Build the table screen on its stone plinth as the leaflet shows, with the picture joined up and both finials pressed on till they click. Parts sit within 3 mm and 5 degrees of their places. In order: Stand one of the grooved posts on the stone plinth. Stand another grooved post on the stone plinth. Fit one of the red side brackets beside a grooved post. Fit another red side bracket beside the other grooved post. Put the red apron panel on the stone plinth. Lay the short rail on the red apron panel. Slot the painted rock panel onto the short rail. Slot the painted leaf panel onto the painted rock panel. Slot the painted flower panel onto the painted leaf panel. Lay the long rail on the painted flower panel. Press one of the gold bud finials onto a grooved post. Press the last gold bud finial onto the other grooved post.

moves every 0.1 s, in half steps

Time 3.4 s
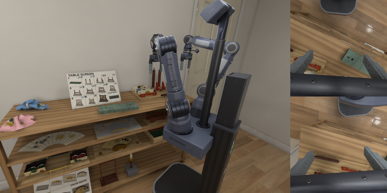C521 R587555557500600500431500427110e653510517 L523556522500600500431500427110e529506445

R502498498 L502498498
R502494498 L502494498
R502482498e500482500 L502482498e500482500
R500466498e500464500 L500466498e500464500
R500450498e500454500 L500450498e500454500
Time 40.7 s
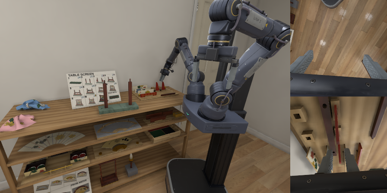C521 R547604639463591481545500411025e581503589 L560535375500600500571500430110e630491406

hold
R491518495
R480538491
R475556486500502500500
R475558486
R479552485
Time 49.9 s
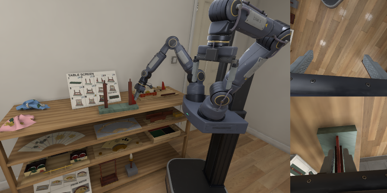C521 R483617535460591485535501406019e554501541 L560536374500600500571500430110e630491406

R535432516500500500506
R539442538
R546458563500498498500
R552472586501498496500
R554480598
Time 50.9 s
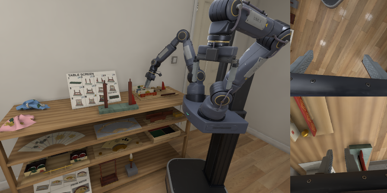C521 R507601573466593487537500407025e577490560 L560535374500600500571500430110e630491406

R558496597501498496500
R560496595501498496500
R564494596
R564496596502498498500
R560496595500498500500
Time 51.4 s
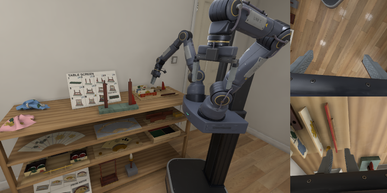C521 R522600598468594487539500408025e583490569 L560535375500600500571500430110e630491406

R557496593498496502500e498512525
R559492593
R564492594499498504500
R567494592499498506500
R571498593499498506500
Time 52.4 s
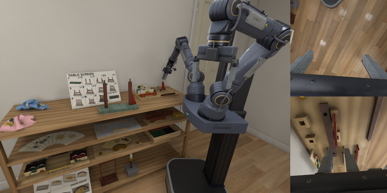C521 R556600642463591482544500410025e581502589 L560535375500600500571500430110e630491406

R559518534
R538512520500498500500e496518521
R520506509
hold
hold
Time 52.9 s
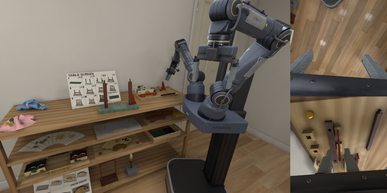C521 R565603648463591481545500411025e581507594 L560535375500600500571500430110e630491406

hold
hold
hold
R501500496
hold
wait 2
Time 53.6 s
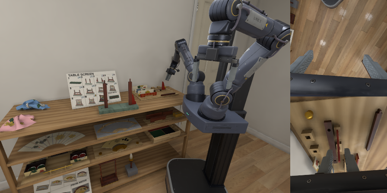C521 R565603647463591481545500411025e581506594 L560535375500600500571500430110e630491406

R491520495
R480544491
R476560488
R477560486
R479552485
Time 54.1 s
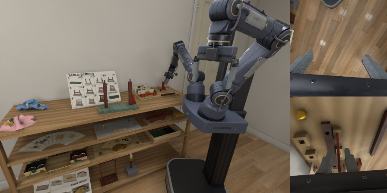C521 R560616645463591481545500411025e578511597 L560535375500600500571500430110e630491406

R482540489
R488528492
R495518495
hold
R500500498
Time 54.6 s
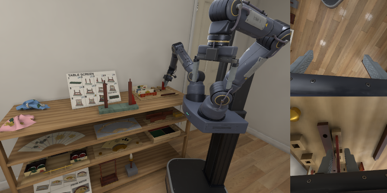C521 R558621643463591481545500411025e576514598 L560535375500600500571500430110e630491406

hold
R500498500500500502475
hold
hold
hold
hold
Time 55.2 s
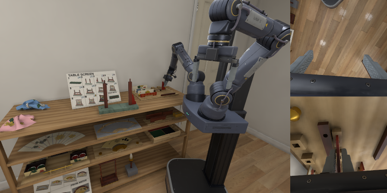C521 R557621644462591481545500411006e576514598 L560535375500600500571500430110e630491406

hold
hold
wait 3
R501482496
R501464496500502500500
R499446496500506500500
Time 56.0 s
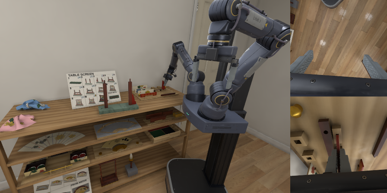C521 R557617643462591482544500410005e577511597 L560535375500600500571500430110e630491406

R498432498500510498500e508464466
R487412504500520498500
R475394509502528498500
R465388508501534496500
R458388505501536494500
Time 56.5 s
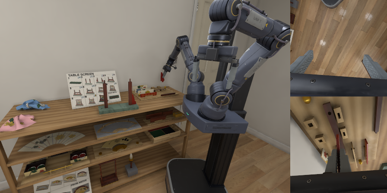C521 R552593645461592491523500403005e582499585 L560535375500600500571500430110e630491406

R449398501501538492500
R445398500501540492500
R440410492500540490500e508474454
R438418485500540490500
R436428473499540492500
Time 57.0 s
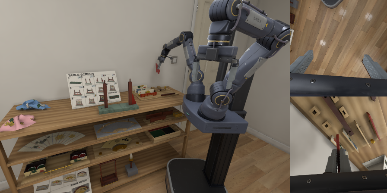C521 R537569643469595504488501401005e586491573 L560535375500600500571500430110e630491406

R437432467497542492500
R446438461497542494500
R450438456499542494500
R456448447497542496500e498490464
R457456439497542496500
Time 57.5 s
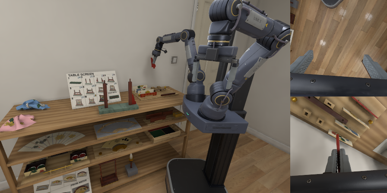C521 R523554631476596513453500412005e586488565 L560535375500600500572500430110e630491406

R462468434497542496500
R469478430500542498500
R478492425498542500500
R484500422498542500500
R491510424500542500500
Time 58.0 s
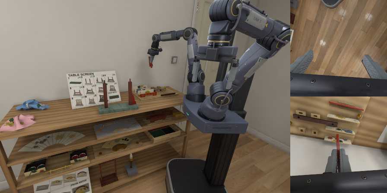C521 R516551613483597519425500434005e588485555 L560535375500600500571500430110e630491406

R493520428502542502500e498492445
R498528431502542502500
R499534437502542502500
R504538444502542502500
R505540448504542501500
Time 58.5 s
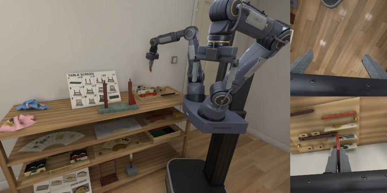C521 R516559596491596527406500466005e585485540 L560535374500600500571500430110e630491406

R508540452504540501500
R510542452504540501500
R510546455504540501500
R511546459506542501500
R516548463506542501500
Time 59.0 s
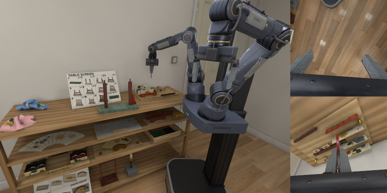C521 R518571585501594534400500502005e577489523 L560535374500600500571500430110e630491406

R516548467506540499500
R515548469504538499500
R512544474504536499500
R511534480502526500500
R508522486502518500500
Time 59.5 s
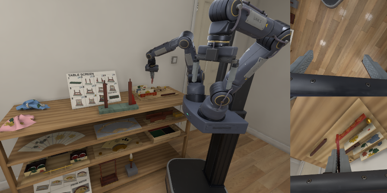C521 R521582578512593535405500531005e569497510 L560536374500600500571500430110e630491406

R505510493
hold
hold
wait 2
R503498504
R503498506
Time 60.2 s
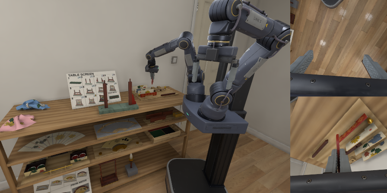C521 R521582577513593535406500533005e568498509 L560536374500600500571500430110e630491406

hold
hold
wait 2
B504502500
B510505500
B518508500
